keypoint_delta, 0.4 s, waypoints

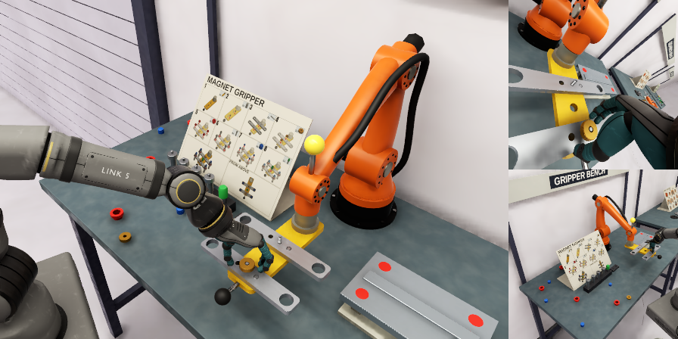R -9 611 520, -1 100 0, 99 1 -11, 46, tips 13 10 104, 18 69 105, 3 69 105. Base. Camera 782, 1 60 80, 100 -1 0

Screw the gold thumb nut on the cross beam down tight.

R500498496507501458496500546t500500501m500500500 B500500500
